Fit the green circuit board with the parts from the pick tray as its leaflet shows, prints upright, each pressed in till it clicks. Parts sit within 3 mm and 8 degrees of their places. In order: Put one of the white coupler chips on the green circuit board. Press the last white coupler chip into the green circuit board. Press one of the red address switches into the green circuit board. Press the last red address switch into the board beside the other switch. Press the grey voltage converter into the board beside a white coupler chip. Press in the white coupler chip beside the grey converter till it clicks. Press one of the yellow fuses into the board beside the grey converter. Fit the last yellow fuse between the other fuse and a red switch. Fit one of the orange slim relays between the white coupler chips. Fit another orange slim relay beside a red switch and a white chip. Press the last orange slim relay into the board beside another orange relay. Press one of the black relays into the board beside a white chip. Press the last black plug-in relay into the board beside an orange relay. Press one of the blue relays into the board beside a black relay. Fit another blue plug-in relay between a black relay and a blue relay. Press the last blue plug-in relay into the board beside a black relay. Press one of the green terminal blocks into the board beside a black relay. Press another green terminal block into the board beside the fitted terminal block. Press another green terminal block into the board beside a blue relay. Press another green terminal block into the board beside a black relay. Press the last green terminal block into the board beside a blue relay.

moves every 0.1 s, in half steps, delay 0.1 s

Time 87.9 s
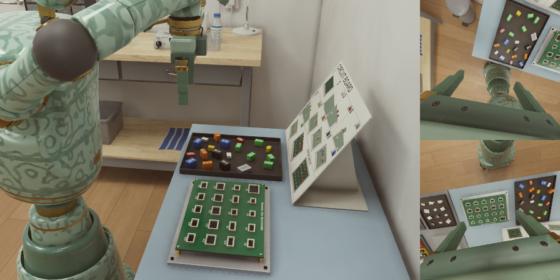C529 R486587454500600500506500600110e444546397 L488589550500600500494500400110e453551612

hold
B501503500
B503512500
L499500503 B506525501
R502498508 B508536502
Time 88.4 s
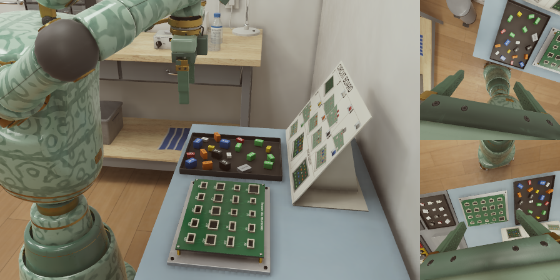C529 R487587456501600500506500600110e445546399 L489589552500600500494500400110e453551614

B510546502
B513554502
B514559502
B514562502
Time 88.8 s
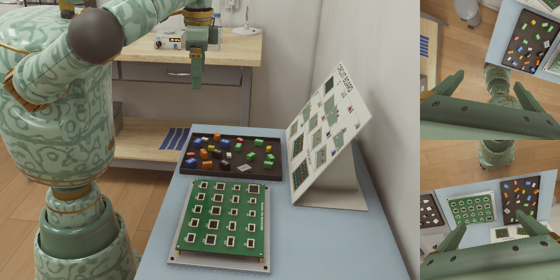C529 R494587478500600500505500600110e451546419 L495589574500600500495500400110e458551633

B514562502
B514560502
B513556502
B511547502
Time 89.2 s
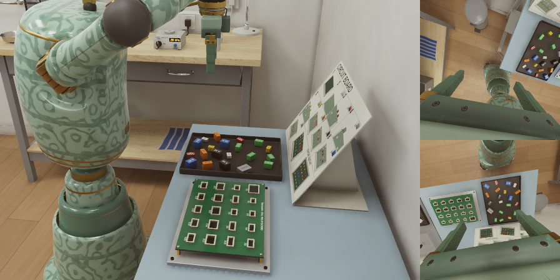C529 R501587505500600500504500600110e459546445 L502589601500600500495500400110e465551659

B509537501
B506526501
B503514501
hold
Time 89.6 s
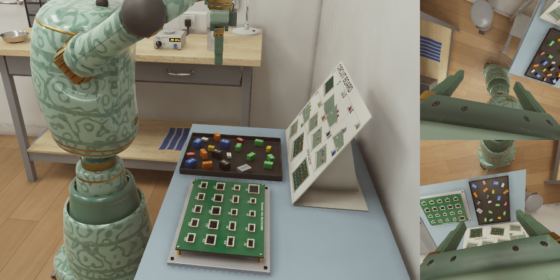C529 R506587520500600500504500600110e464546462 L506590616500600499496499400110e469551676

hold
hold
hold
R500500504
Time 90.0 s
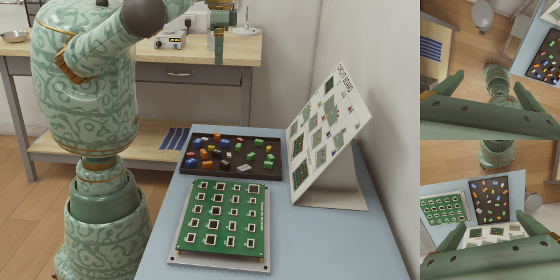C529 R506587520500600500504500600110e464546463 L506589616500600500496500400110e469551677

R505506506500502500500
R513514509500504500500
R518528514500508500500
R518540516500510500500
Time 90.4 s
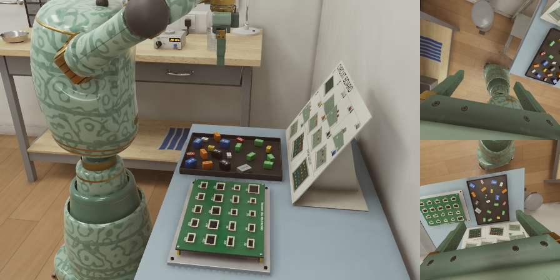C529 R508589521500600500506500600110e466547464 L506589616500600500496500400110e469551677

R514542511500508500500
R508538507500506500500
R504526505500506500500
R502516504
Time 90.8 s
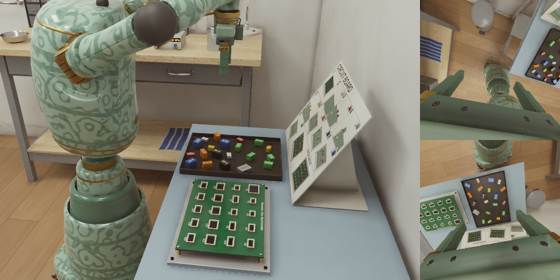C529 R510598523500600500512500599110e470551465 L506589616500600500496500400110e469551677

R501506502
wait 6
R498498501
hold
hold
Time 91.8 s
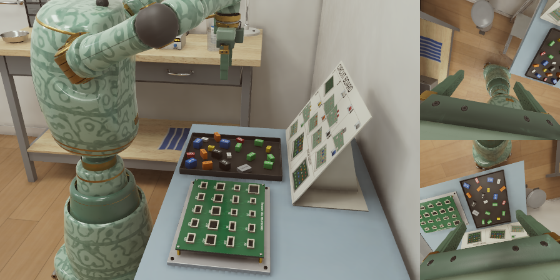C529 R511599524500600500513500599110e470552465 L506589616500600500496500400110e469551677

hold
R499504498500514500500
R501510497500530500500
R500520496500544500500
R502530495500554500460
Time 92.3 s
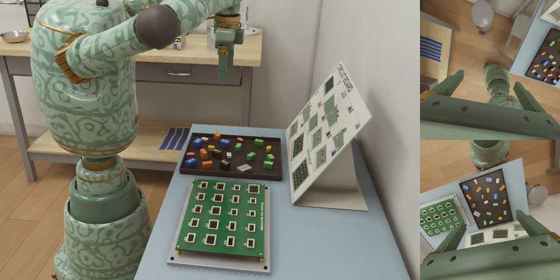C529 R511600524500600500523500597110e471553465 L506589616500600500496500400110e469551677

R502538495499566498460
R503546492499578498460
R502550490500586500460
R503554492500588500463
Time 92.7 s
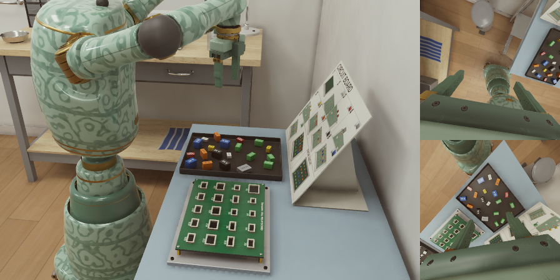C529 R512609522500600500566500575070e472559463 L506589616500600500496500400110e469551677

R503556492500590500500
R503554492500590500500
R503554492499588498500
R503556492499586498500
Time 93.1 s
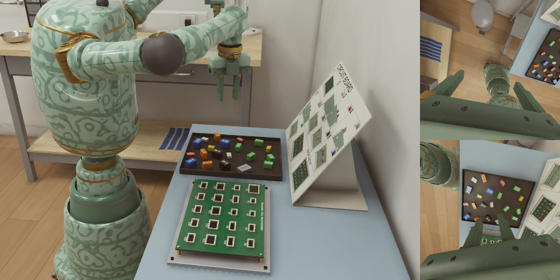C529 R512621521500600500598500518033e473568461 L506589616500600500496500400110e469551677

R503556492500586500500
R503554492500586500500
R503554492499584498500
R503554492499584498500e499552494
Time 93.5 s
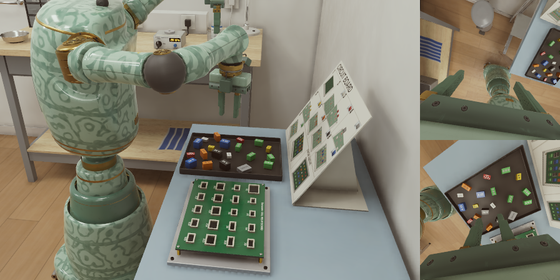C529 R513633519499600500589500455033e474577459 L506589616500600500496500400110e469551677

R503556492500584500500
R503554492500580500500
R502548495499570498500
R502542495499560498500
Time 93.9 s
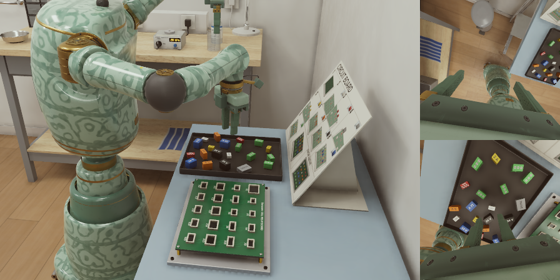C529 R514645517500600500547500412033e474588458 L506589616500600500496500400110e469551677

R500534496500546500500
R500526496500534500500
R499518498500522500500
R500510500500510500500
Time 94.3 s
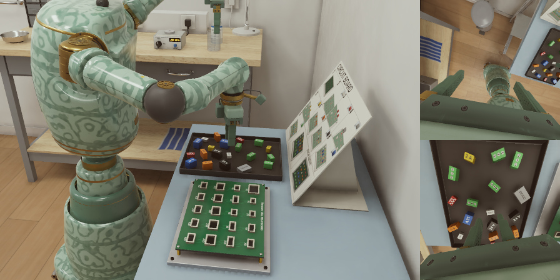C529 R514653516500600500513500401033e473594458 L506589616500600500496500400110e469551677

R500504500500504500500
hold
hold
R496514500
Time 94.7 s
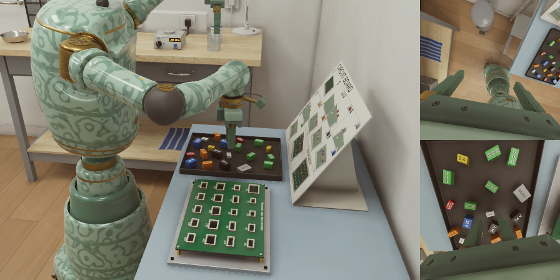C529 R514654516500600500507500400033e473595458 L506589616500600500496500400110e469551677

R493532499500498500500
R495540498
R497538499
R498528501
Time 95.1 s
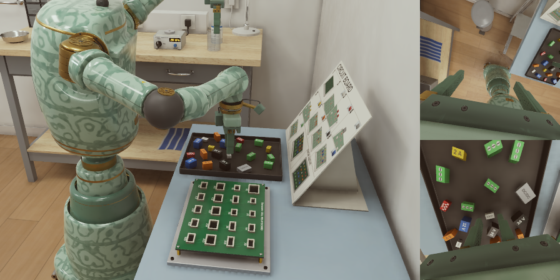C529 R514660516499600500508500400033e472598458 L506589616500600500496500400110e469551677

R498518501
hold
hold
R500498500499500498467
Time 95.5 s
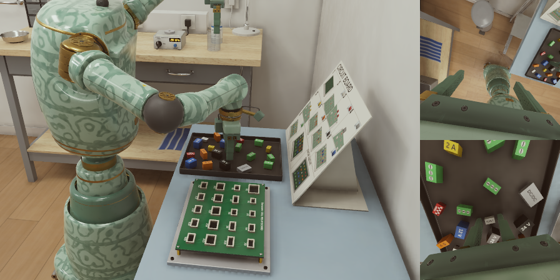C529 R514664516499600500508500400033e472600458 L506589616500600500496500400110e469551677

hold
hold
hold
R498496501
R498478501
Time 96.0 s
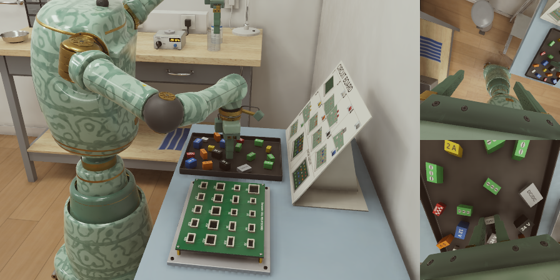C529 R514664516500600499508499400020e472600458 L506589616500600500496500400110e469551677

R499456498
R500434491
R499428478501502502500
R503440446501508502500
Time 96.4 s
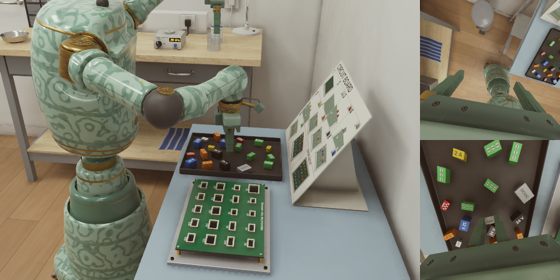C529 R514656515501600500508499400020e472596457 L506589616500600500496500400110e469551677

R506460413501510502500
R507478397500510500500
R510492394500510500500
R509500392500512500500
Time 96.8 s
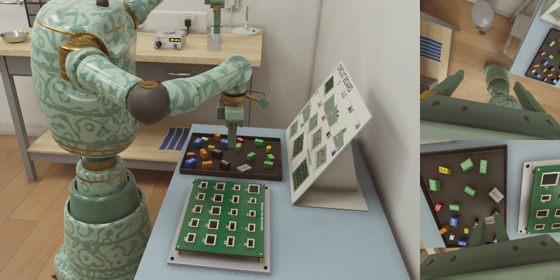C529 R515646499500600500502500400020e464590448 L506589616500600500496500400110e469551677

R508506395500512500500
R506510404497510499500
R506514418497510499500
R505516436499510498500
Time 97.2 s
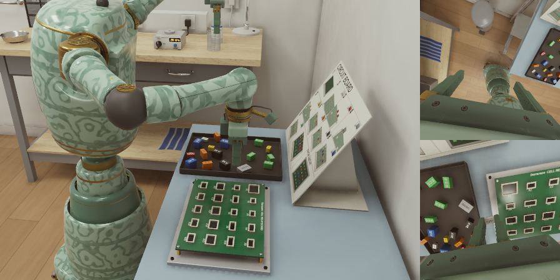C529 R516647477500600500494500400020e455589441 L506589616500600500496500400110e469551677

R505516454500508500500
R502514471500506500500
R501512484
R499508494
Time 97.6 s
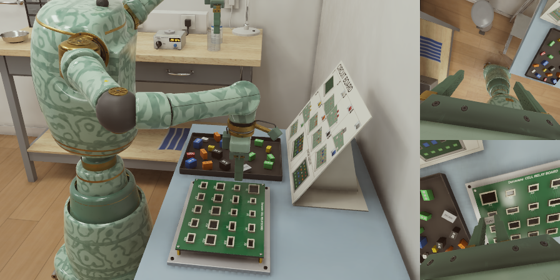C529 R517651466500600500488500401020e451590439 L506589616500600500496500400110e469551677

hold
hold
hold
R498500501
R497504499
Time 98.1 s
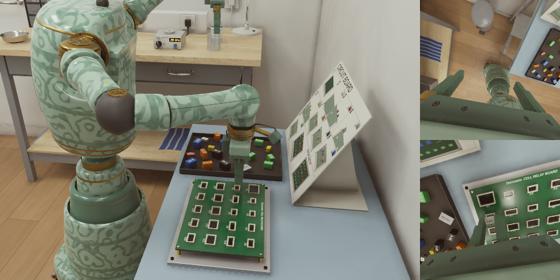C529 R517652465500600500487500401020e451590439 L506589616500600500496500400110e469551677

R497512499
R497516499
R496514502
R494510501
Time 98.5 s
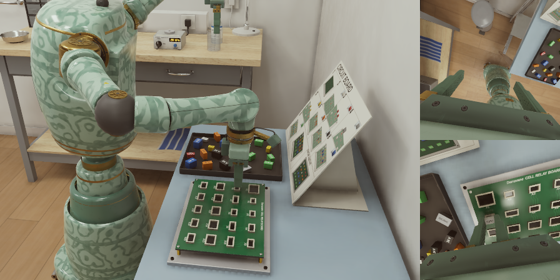C529 R517655465500600500487500401020e451591439 L506589616500600500496500400110e469551677

R496506500
R497506499
R498504501
R499504503
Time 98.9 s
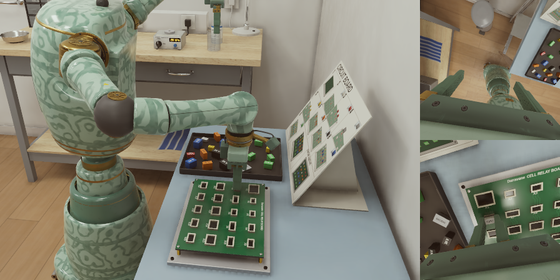C529 R516656465500600500487500401020e450592439 L506589616500600500496500400110e469551677

R501506502
R500506500
R500514500
R498522501
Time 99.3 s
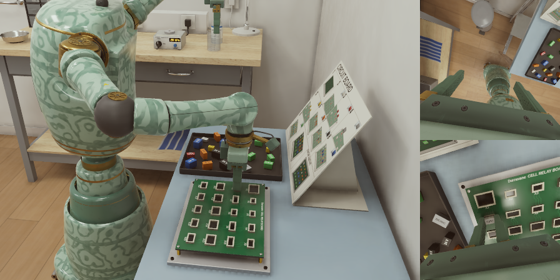C529 R516657465500600500487500401020e450592439 L506589616500600500496500400110e469551677

R498524501
R500522500
R500516500
R500508500
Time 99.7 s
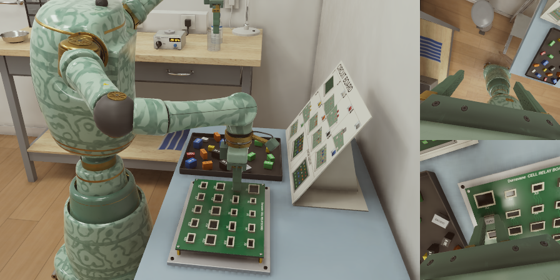C529 R516657465500600500487500401020e450593439 L505589616500600500496500400110e469551677

R500504500
R500498500500502500500
R500496500
hold
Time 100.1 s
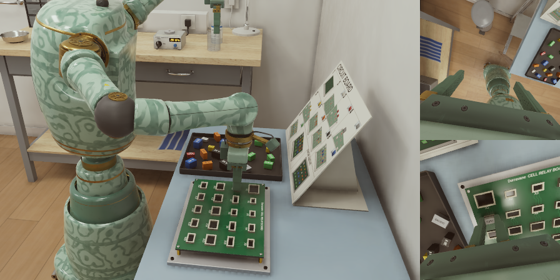C529 R516657465500600500487500401020e450593439 L506589616500600500496500400110e469551677

R500494500
hold
hold
R498500501500500500510
R500500500500500500509
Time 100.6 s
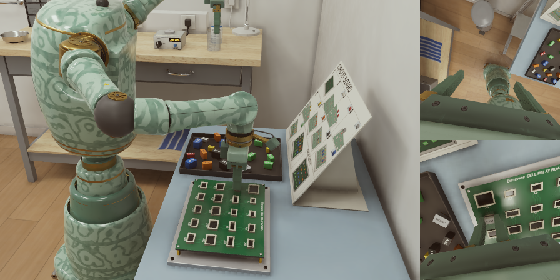C529 R516656465500600500487500401020e450592439 L506589616500600500496500400110e469551677

hold
hold
R498494501
R497482504
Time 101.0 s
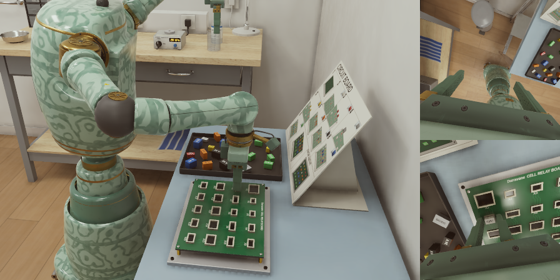C529 R516656465500600500487500401029e450592439 L506589616500600500496500400110e469551677

R494474516499504498500
R488474536499510498500
R481478559500514500496
R476482580501516502500
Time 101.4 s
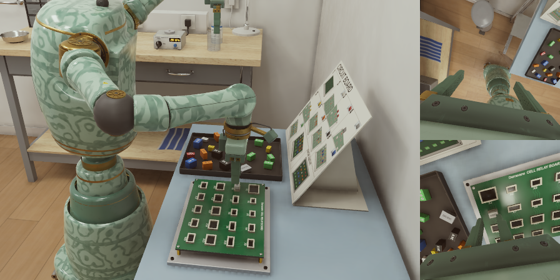C529 R515652469501600499483500401029e450591439 L506589616500600500496500400110e469551677

R471486593499516503500
R470490600498514501500
R468494606500516500500
R468498606500516500500
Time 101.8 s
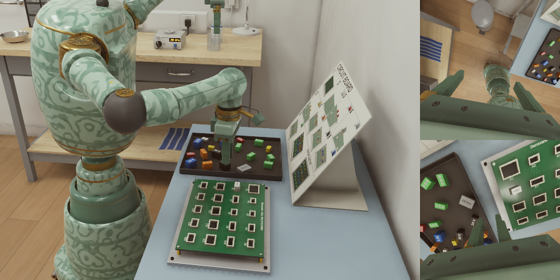C529 R510649488500600499472499404025e455592442 L506589616500600500496500400110e469551677

R468500606501516502500
R469502607501516502500
R467506608500516500500
R468508606500514500500
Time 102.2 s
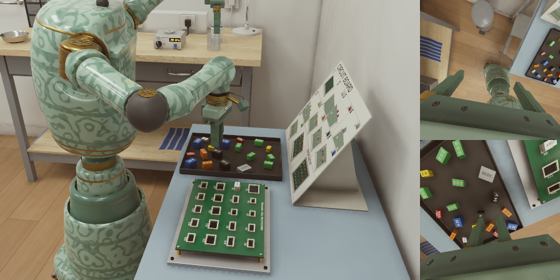C529 R503649511500600499460499408025e466595450 L506589616500600500496500400110e469551677

R469510598502514499500
R472514586502516499500
R478516572500516500500
R482516557501514502500
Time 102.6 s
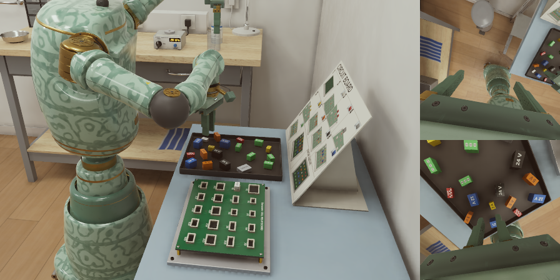C529 R497651532501600499450500413025e476600464 L506589616500600500496500400110e469551677

R487516539501510502500
R492514521502506499500
R497510508
R499506503
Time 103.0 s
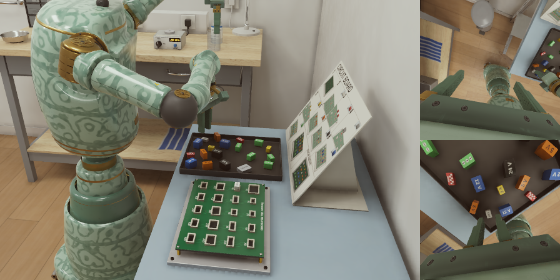C529 R495655541500600499443499418025e480604471 L506589616500600500496500400110e469551677

hold
hold
hold
R500512500500498500500
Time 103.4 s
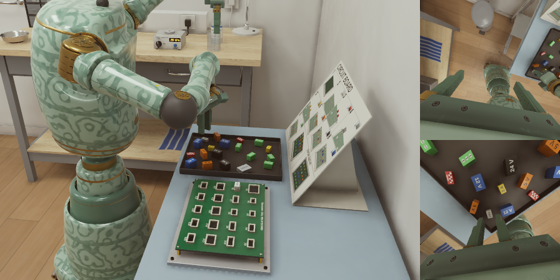C529 R495656541500600500443500418025e480605472 L506589616500600500496500400110e469551677

R501526502500494500500
R501532502
R500530500
R497524499
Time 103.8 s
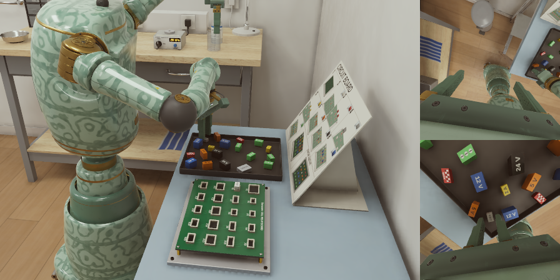C529 R495661542500600500445500416025e479607472 L506589616500600500496500400110e469551677

R497514499
R500506500
R500500500500500500475
hold
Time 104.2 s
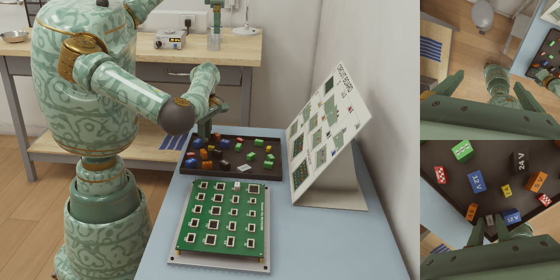C529 R495664542500600500445500416025e479609472 L506589616500600500496500400110e469551677

hold
hold
R500496500
R498476501
R499454498
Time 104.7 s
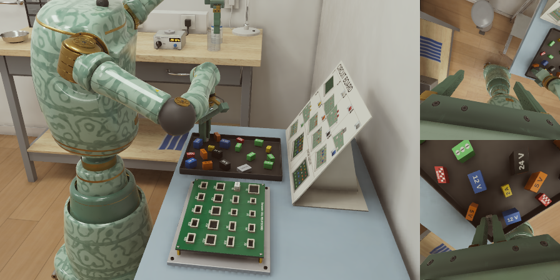C529 R495664542500600500445500416012e479609472 L506589616500600500496500400110e469551677

R501434488500490500500
R503426472500476500500
R510438440500460500500
R517458408498450501500
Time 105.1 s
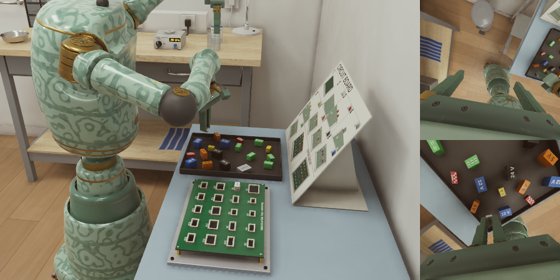C529 R495651539501600500453500412012e480600469 L506589616500600500496500400110e469551677

R520474391499444503500
R521482389501442502500
R521488389500444500500
R520492387499444498500
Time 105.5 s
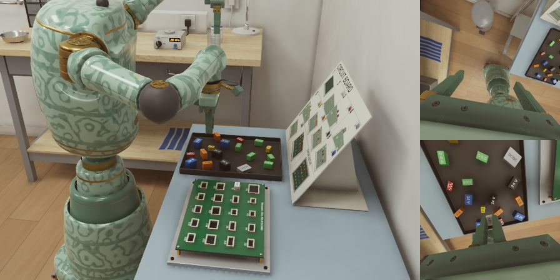C529 R499644517500600500491500400012e469591453 L506589616500600500496500400110e469551677

R520496387500442500500
R520498387500442500500
R520500387499442498500
R522502386497442499500
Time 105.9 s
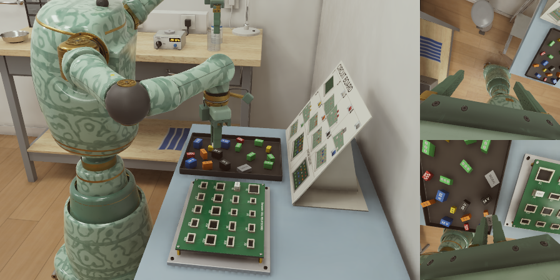C529 R503644493500600500533500406012e454586441 L506589616500600500496500400110e469551677

R523504388497442499500
R521508389500442500500
R521512389500442500500
R521514389499442498500
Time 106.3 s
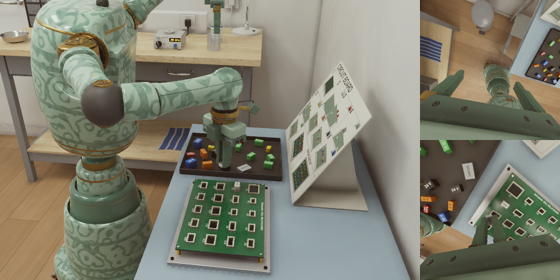C529 R508645469500600500569500428012e444585435 L506589616500600500496500400110e469551677

R518516401499442498500
R516516417499442498500
R512518437497448499500
R508520452497456499500
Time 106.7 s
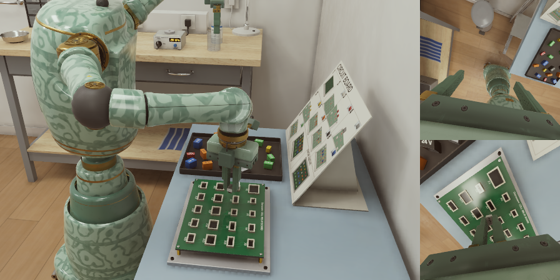C529 R512648447500600501593500463012e441585434 L506589616500600500496500400110e469551677

R506518471499468498500
R504514485500482500500
R500508496
hold
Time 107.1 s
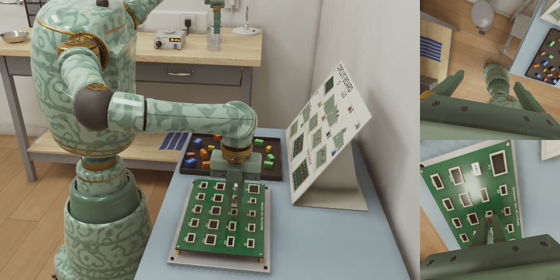C529 R513652440500600500599500487012e442586434 L506589616500600500496500400110e469551677

hold
hold
R499508503
R498516505
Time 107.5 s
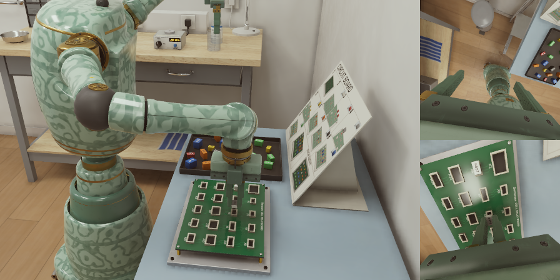C529 R513653440500600500599500487012e442586435 L506589616500600500496500400110e469551677

R498516501
R500510496499500498500
R500506496
R499504498
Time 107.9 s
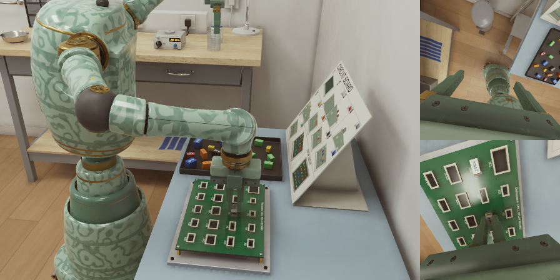C529 R513656439501600499599499487012e442587435 L506589616500600500496500400110e469551677

R498504501
R497504504
R498506501
R500506500
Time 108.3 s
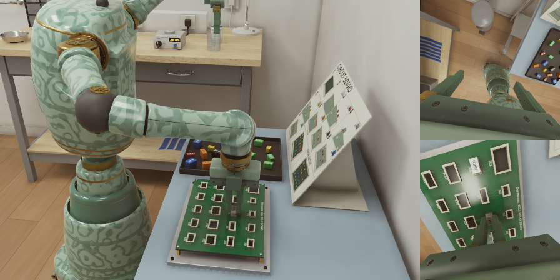C529 R513657440501600499599499487012e442587435 L506589616500600500496500400110e469551677

R500514500
R500522500
R500524500
R500520500
